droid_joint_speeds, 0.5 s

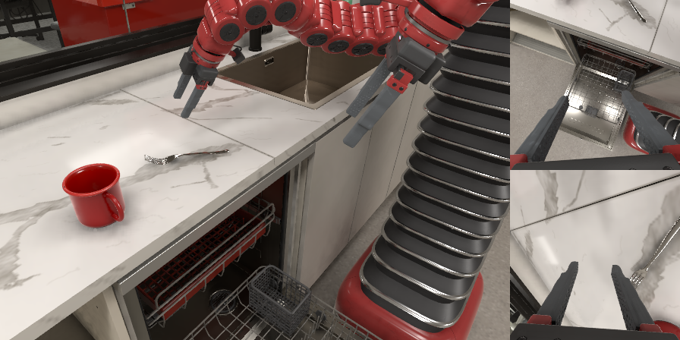R joints -19 15 36 14 23 -33 -5, 604 -531 1014, 13 -51 -85, 38 82 -43, 50. L joints 28 22 -36 15 -11 -39 146, 642 -88 1128, 16 -40 -90, -90 -43 3, 80. Torso joints 766. Camera 1101 105 1375, -63 -52 -57, -64 77 0

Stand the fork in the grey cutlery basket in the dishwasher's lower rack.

[0.78, -0.18, -0.15, 0.34, 0.73, 0.01, 1.04, 0.56, 0.01, 0.00, 0.00, 0.00, 0.01, 0.00, 0.01, 0.00, -0.001]
